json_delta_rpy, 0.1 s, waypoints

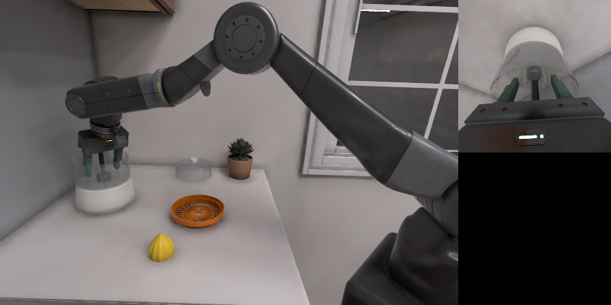R 764 369 106, 34 6 -94, -18 98 0, 68. Camera 58 527 370, 71 -64 -31, -66 -75 3

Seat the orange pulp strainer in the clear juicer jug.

{"arm": {"position": {"x": -2.0, "y": -0.9, "z": 41.5}, "rotation": {"roll": -0.2, "pitch": 0.0, "yaw": 0.0}}}
